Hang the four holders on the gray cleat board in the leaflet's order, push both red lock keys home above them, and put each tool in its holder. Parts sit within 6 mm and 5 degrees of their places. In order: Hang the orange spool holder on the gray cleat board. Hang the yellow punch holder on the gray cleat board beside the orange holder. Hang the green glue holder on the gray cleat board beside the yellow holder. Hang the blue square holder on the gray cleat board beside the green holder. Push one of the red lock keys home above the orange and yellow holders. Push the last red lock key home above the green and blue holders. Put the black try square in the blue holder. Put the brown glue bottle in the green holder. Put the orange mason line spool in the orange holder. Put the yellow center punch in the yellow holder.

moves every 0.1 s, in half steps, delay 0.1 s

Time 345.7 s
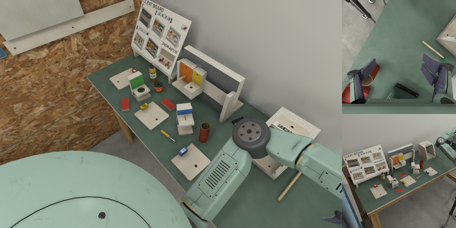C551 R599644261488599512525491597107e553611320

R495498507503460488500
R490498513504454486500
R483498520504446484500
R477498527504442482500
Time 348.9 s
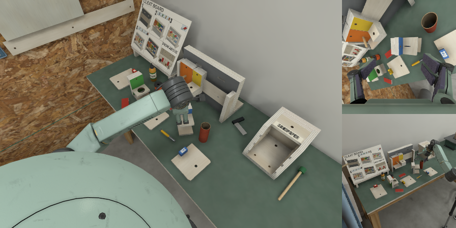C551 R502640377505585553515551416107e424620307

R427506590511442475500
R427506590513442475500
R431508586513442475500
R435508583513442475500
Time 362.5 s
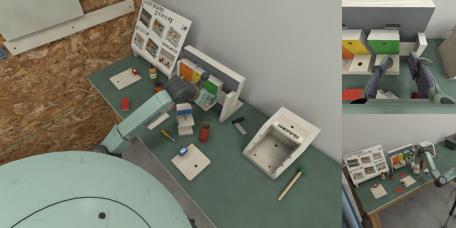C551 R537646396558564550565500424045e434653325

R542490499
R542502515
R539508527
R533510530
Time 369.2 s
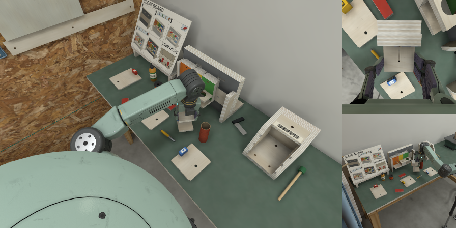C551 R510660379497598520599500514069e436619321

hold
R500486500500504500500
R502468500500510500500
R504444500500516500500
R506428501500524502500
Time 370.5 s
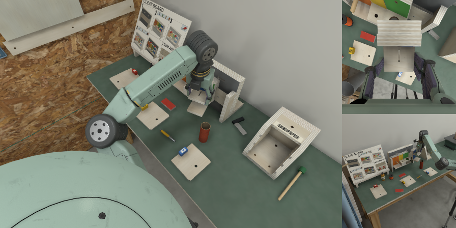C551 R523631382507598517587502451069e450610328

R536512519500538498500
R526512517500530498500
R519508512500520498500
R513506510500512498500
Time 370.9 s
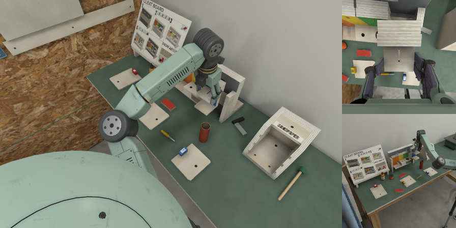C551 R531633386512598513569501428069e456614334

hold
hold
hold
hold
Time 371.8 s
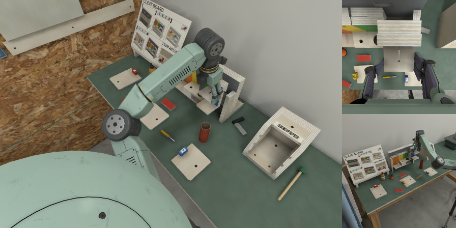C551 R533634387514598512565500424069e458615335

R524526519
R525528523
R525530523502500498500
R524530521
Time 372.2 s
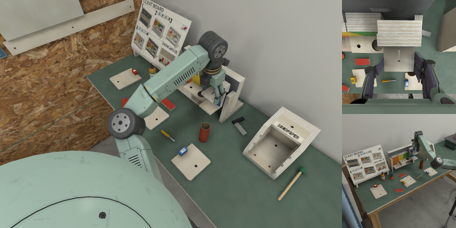C551 R537639391513598512565500424069e461616337

R518530514
R513530512
R509526507
R507520505
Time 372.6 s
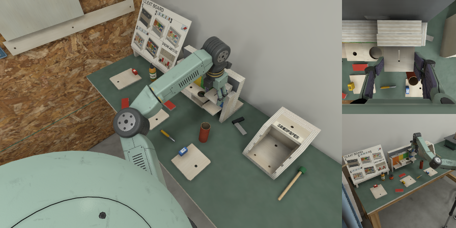C551 R541646395514598512565500424069e464620339

R505514505
R502512502
hold
R500502500
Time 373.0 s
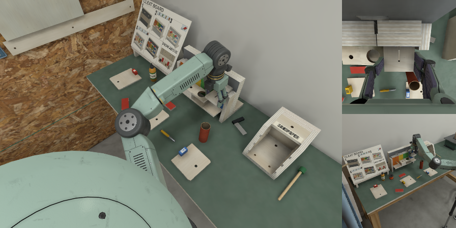C551 R542649396514598513565501424069e464621340

hold
hold
R500500500500500500514
R500500500500500500507
hold
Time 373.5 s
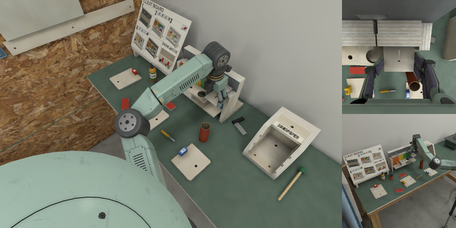C551 R542650396514598513565500424070e464622340

hold
R498492500
R496476498
R495456495
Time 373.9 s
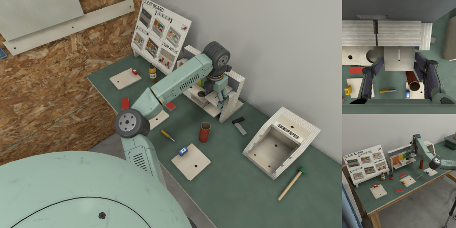C551 R542649396514598513565500424077e464621340

R491436491
R485424490500500500489
R475420491
R450442496500498500500
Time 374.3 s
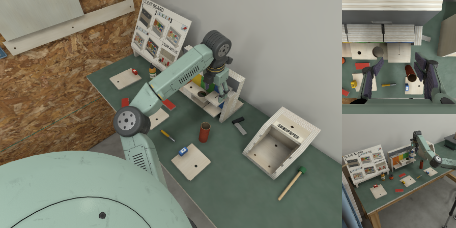C551 R540637394515598513565500424076e465615338

R413476505500494500500e450500478
R386508512502482500500e427520473
R377522515504470498500
R377528515506462499500
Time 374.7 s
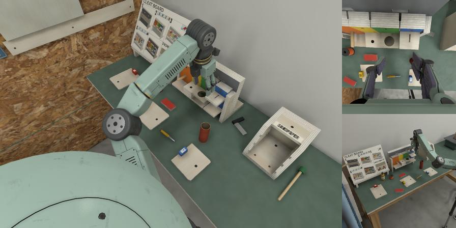C551 R524631395514598514569501428065e456614334

R377534517508458497500
R379538517508456497500
R381540518506458497500
R381540518506458499500
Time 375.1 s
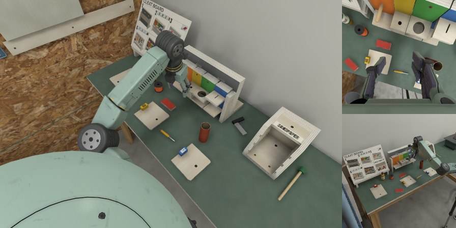C551 R499637398511597523587502451065e439619324

R381542518506458499500
R381544518508458499500
R381548518508458497500
R387548520508460497500
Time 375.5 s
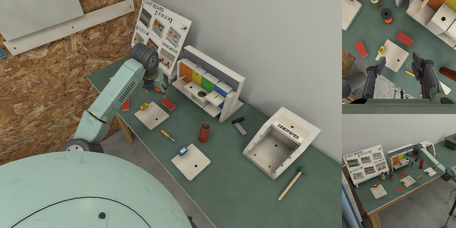C551 R474646402504595530598502479065e427625314

R387550520506460499500
R389552521506464499500
R391554521506468499500
R401556520506476499500
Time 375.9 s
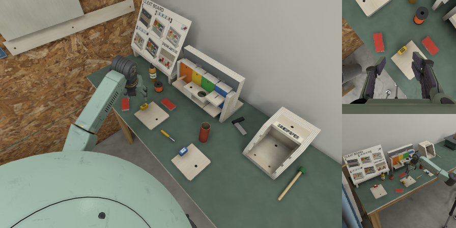C551 R451656406497594535600501507066e420631306

R419554520
R443544517
R464534514500500502500
R481522510
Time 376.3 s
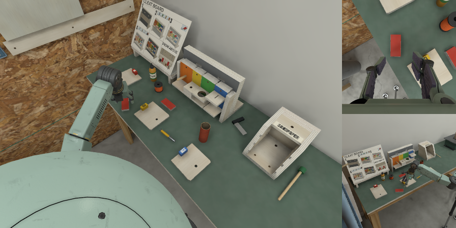C551 R433667410494593537598499518066e418637304

R495510505
hold
hold
hold
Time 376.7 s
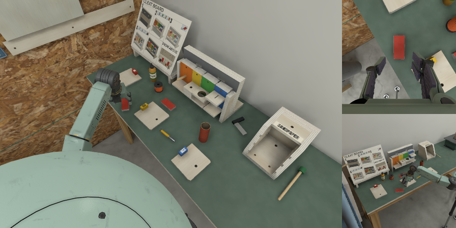C551 R431670412493593537598500518066e418638304

hold
R500512504
R499526508
R496542514
R496548518
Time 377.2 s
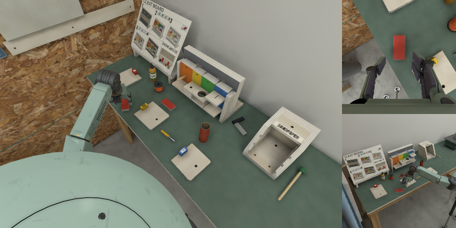C551 R431673412493593537598500518065e418640304

R498548518
R498542516
R498532514
R499524510
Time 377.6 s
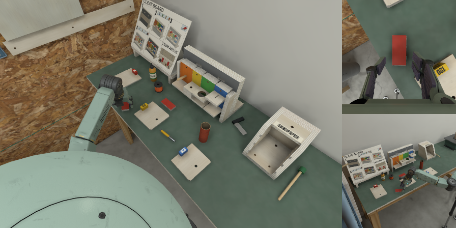C551 R430682416493593537598500518066e419644306

R500514504
hold
hold
R500498500500500500461
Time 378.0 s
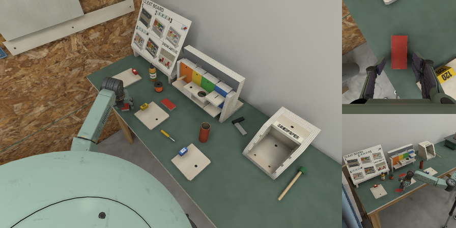C551 R430686417493593537598500518066e419646307

hold
hold
hold
hold
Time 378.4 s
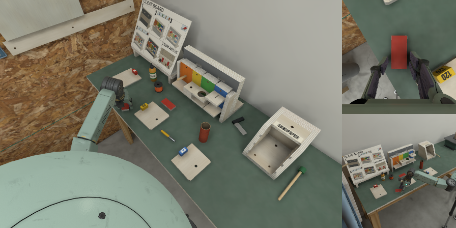C551 R430685417493593537598500518049e419646307

hold
hold
hold
hold
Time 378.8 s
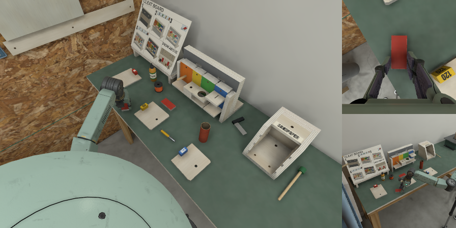C551 R430685417493593537598500518039e419646307

hold
hold
R500490500
R500480500
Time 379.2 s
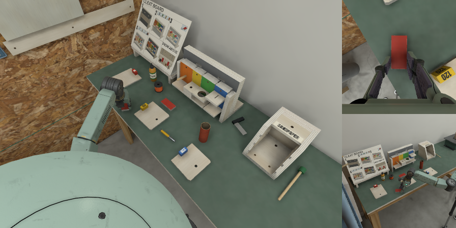C551 R430685417493593537598500518038e419646307

R500470502
R500466500
R500470500
R500474500
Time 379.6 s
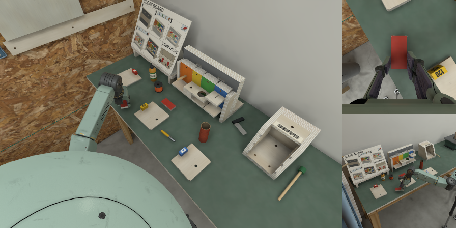C551 R430679417493593537598500518038e420643308

R500486500
hold
hold
R506484501
R516466502
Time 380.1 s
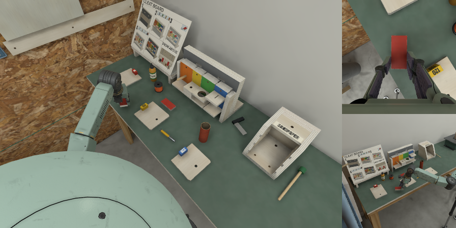C551 R430677417493593537598500518038e420641308

R538446503500502500500
R560434505500508500500e518472520
R584428508500524500500
R600428508500542500500
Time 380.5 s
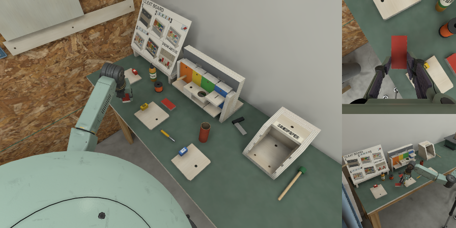C551 R437667418494593537599500515038e422636310

R612428510500552500500
R616432510500556500500
R622436511500558500500
R621440513500558500500
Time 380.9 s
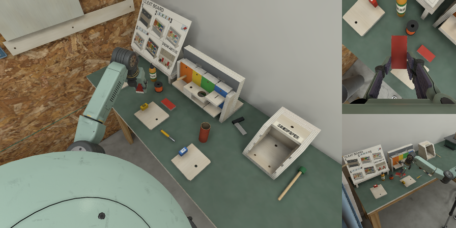C551 R459652420506593537598500481038e429630318

R619444513500556498500
R623446515500558498500
R623452517500554500500
R619458519500548500500
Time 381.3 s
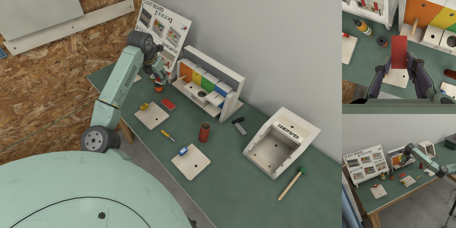C551 R485640422521593530582500443038e442624328

R608470521502532500500
R592480523502516500500
R566492520
R544498517
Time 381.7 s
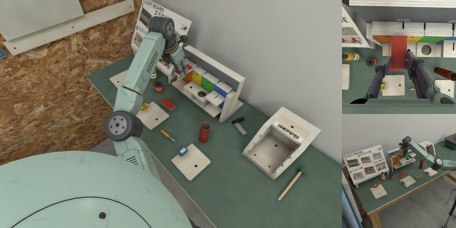C551 R507633426528593524566500424038e460619337

R519504510
R505502505
hold
hold
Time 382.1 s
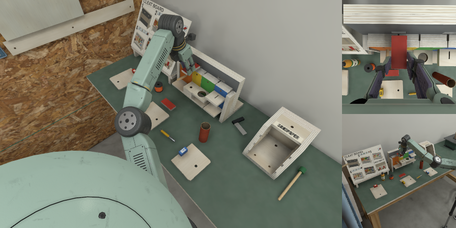C551 R513633429528593525565500424038e465618339

hold
R505506505
R511512509
R513512512
R509504509
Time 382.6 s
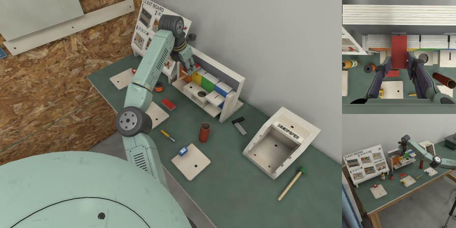C551 R514634430528593524565500424038e466618340

R509500507
R509498507
hold
R502500502
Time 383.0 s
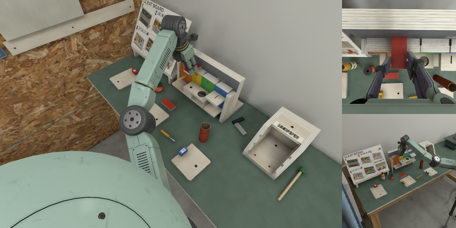C551 R516635431528593525565500424038e469618341

hold
hold
R504500502
R507500505
R511500507
